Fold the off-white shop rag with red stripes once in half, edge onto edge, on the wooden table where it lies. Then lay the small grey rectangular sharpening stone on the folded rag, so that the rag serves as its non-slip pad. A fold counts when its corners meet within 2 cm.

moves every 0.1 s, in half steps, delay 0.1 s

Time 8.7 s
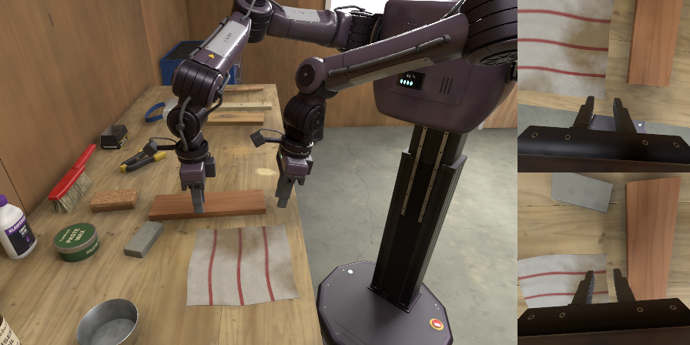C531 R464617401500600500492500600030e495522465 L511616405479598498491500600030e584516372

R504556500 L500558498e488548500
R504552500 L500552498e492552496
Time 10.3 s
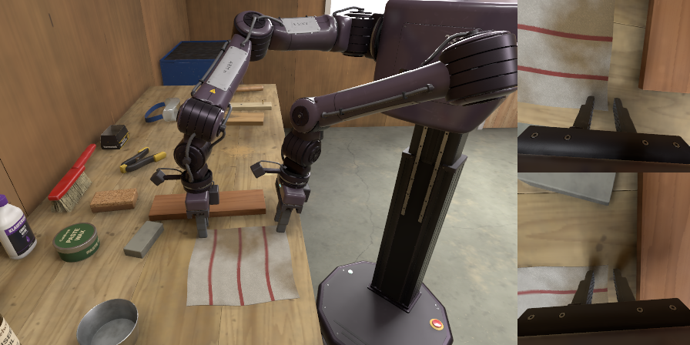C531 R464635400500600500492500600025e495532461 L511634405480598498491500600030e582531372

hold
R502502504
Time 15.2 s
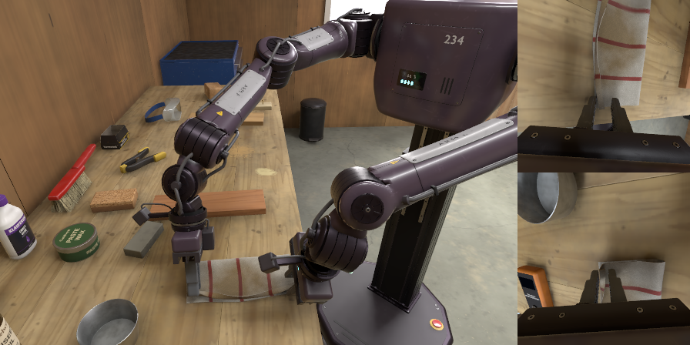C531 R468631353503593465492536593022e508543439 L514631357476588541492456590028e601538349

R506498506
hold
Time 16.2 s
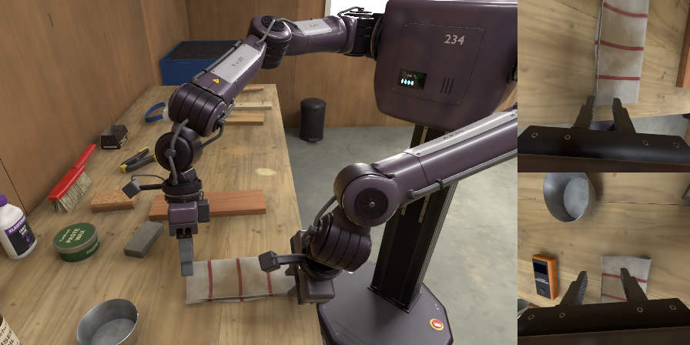C531 R465615357501595467477532592059e504531444 L514628355476588541492456590028e602535349

R453498559497446528500 L502482500
R441500573497448528500 L504480500
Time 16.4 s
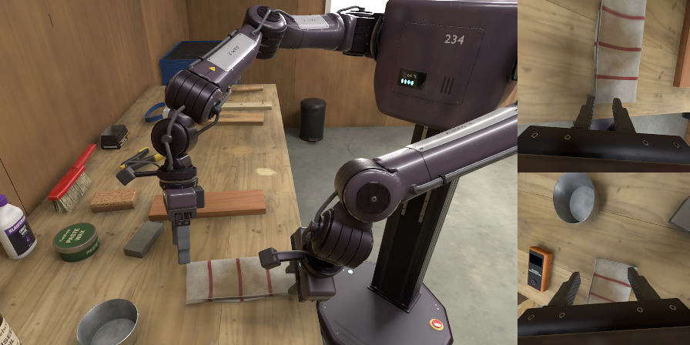C531 R461612362498594467458529586075e501527449 L514625355476588541492456590028e602534349

R437500577497448528500e473500563 L504480502
R439498573494450526500e477508560 L504482502
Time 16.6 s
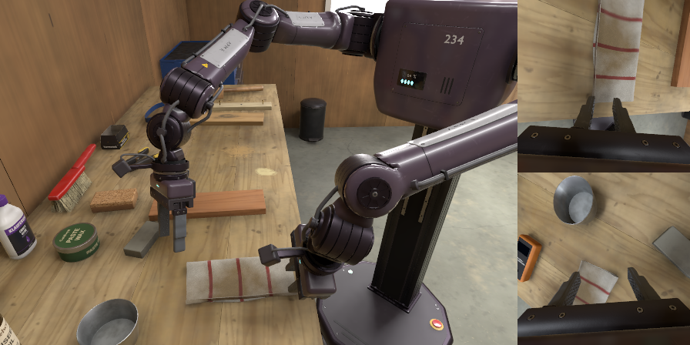C531 R454613369494593465438524575075e498525457 L514624355476588541492456590028e602533348

R445500569496454526500e483512552 L504484502
R451498561496456524500e489510540 L504484500
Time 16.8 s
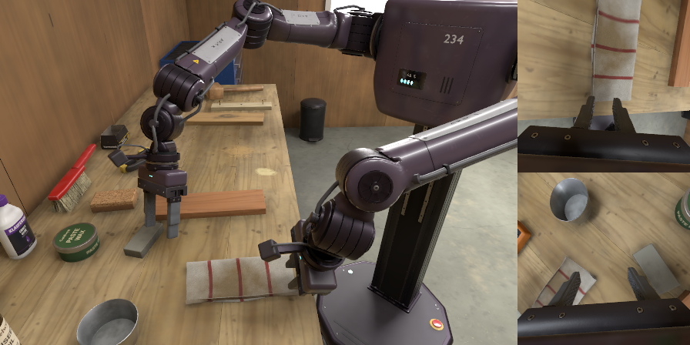C531 R447613378492592461423519561075e495525465 L514622355476588541492456590028e603532348

R457498553496460520500e493508530 L504484500
R463498547498466518500e493514528 L504486500
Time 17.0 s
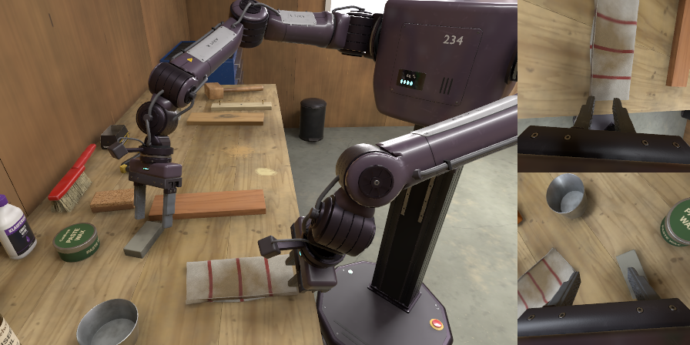C531 R441613384490591459412512546075e493526471 L514620355476588541492456590028e603531348

R469498539498474516500 L504488502
R475498532498478514500 L504488502
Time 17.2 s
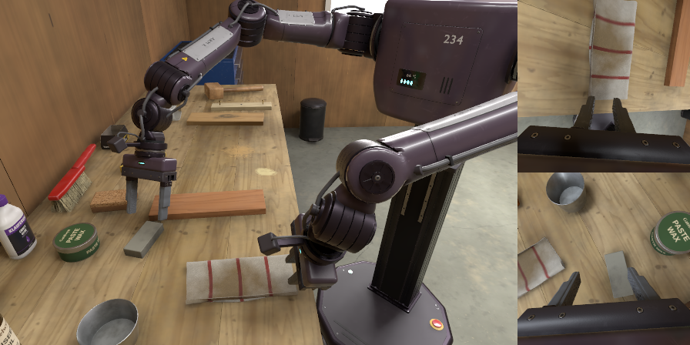C531 R436613390490589456406506534075e492527476 L514619355476588541492456590028e603530348

R488498518 L504492500
R500496506500496502500
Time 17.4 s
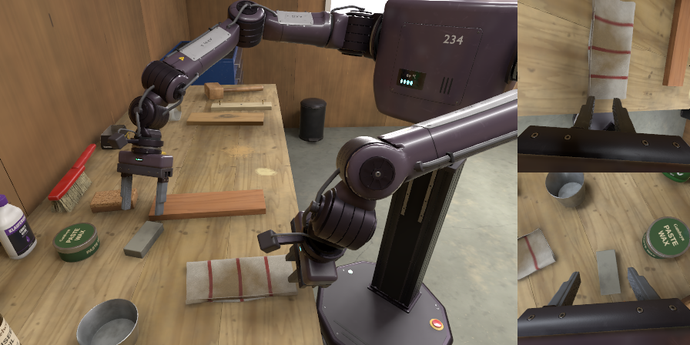C531 R432613394489588455403500525075e492527479 L514617355476588541492456590028e603529348

hold
R504498500
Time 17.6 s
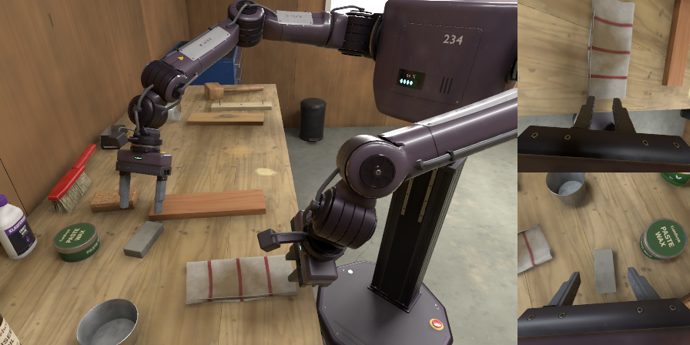C531 R432613394489588455403500524075e492527479 L514617355476588541492456590028e603529348

R504502500 L510496504
R504516498 L534486517
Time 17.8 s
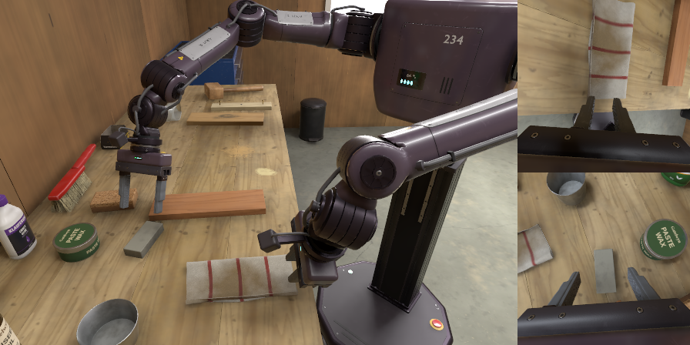C531 R432613394489588455403500524075e492527478 L514617355476588541492456590028e603529348

R504530494 L561472529
R506538492 L579462537e573474463
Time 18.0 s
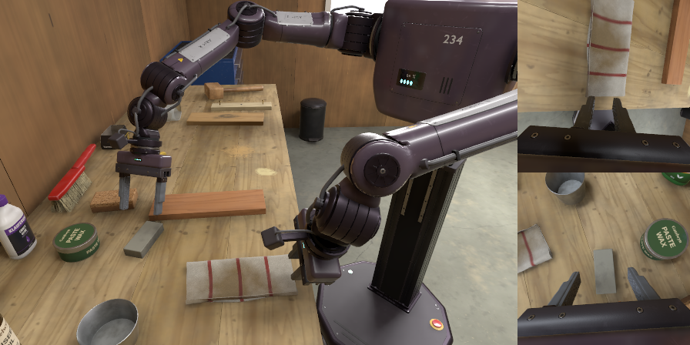C531 R432616393489589455403500524075e492529477 L519615357476588541492456590028e611527343

R504540492 L587460542e579472466
R502540494 L589460544e576478475
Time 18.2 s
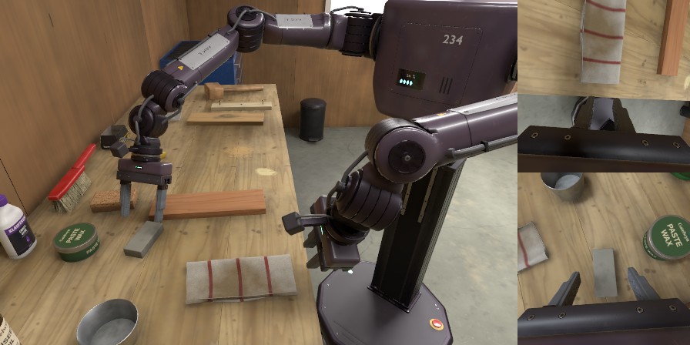C531 R432619392489589455403500524075e492531476 L525612360475588540492457590028e616525341

R500538494 L587460544e574484481
R502534494 L581462542e568486487
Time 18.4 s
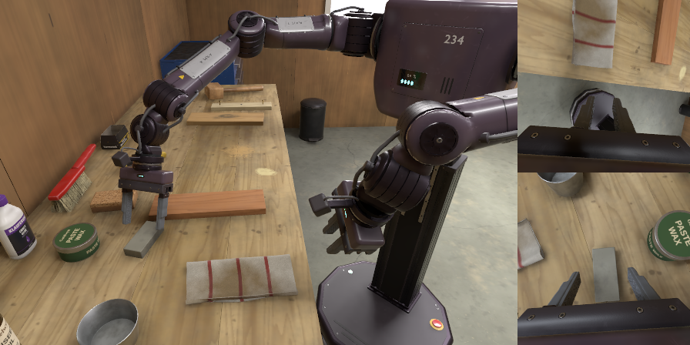C531 R432624392489589455403500524075e492534473 L535608365475588540492457590028e626522338

R502530498 L575466539e562490491
R502522498 L569470535e554492495
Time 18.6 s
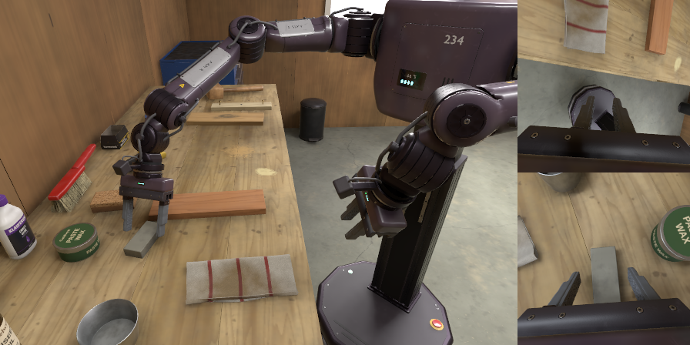C531 R432629391489589455403500524075e492536471 L543603370475588540492457590028e635521336

R504518498 L559474529e546494497
R504510500 L534484517
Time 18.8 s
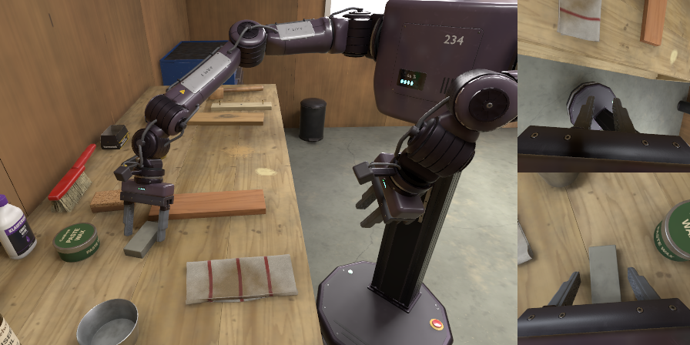C531 R431632390489588455403500524075e493539470 L552600374475588540492457590028e644519335

L512494506
hold
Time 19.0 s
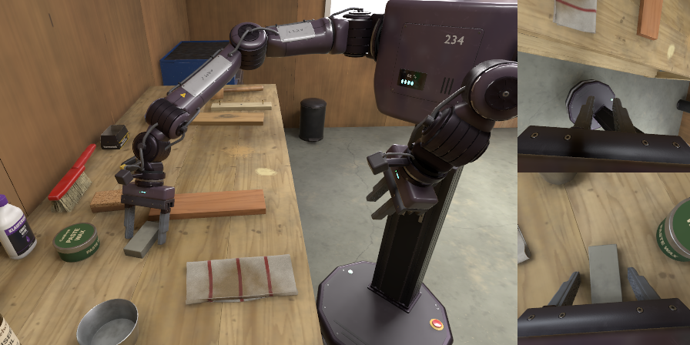C531 R432633390489589455403500524075e493540469 L555598376475588540492457590028e645519335

L502500502
hold
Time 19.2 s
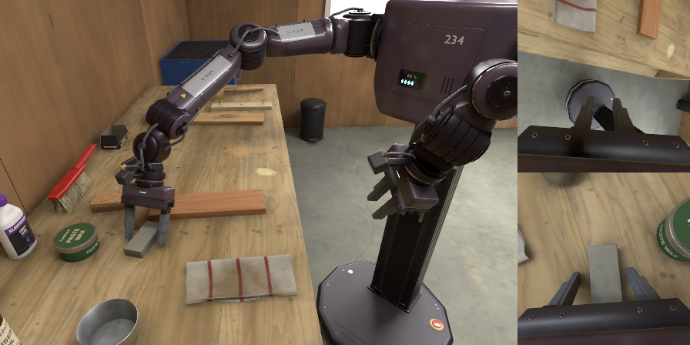C531 R431633390489588455403500524075e493540469 L555598376475588541492456590028e645519335

hold
R504494500
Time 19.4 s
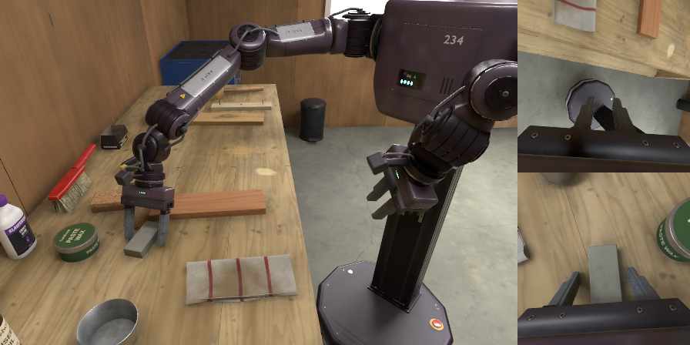C531 R431633390489588455403500524075e493540469 L555598376476588541492456590028e645519335

R502496498
hold
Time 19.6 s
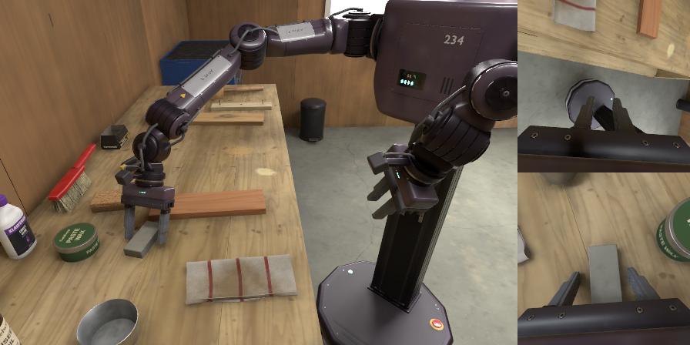C531 R431633390489588455403500524075e493540469 L555598376476588541492456590028e645519335

hold
hold
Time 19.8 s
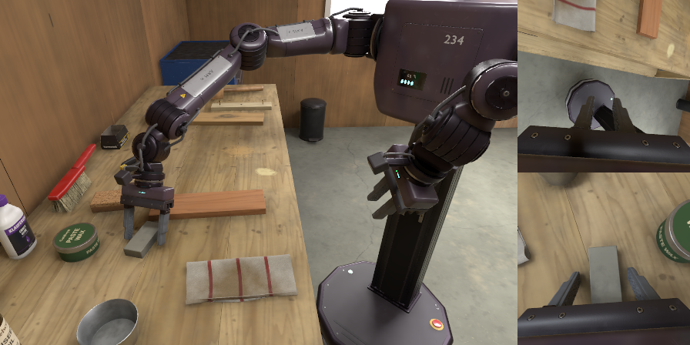C531 R431633390489588455403500524075e493540469 L555598376476588541492456590028e645519335

R504496502500500500460
R504496502500500500460
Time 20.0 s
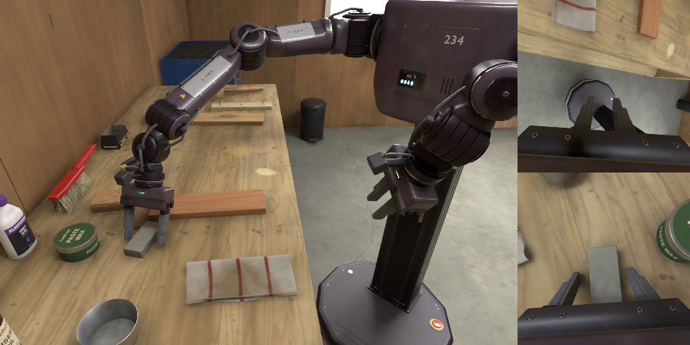C531 R431633390489588455403500524075e493540469 L555598376476588541492456590028e645519335

R504496502500500500460
hold
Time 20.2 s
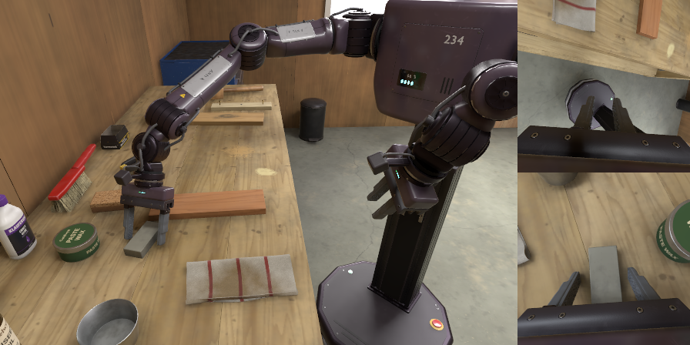C531 R431633390489588455403500524075e493540469 L555598376476588541492456590028e645519335

R502498502500500500460
R502498502500500500460
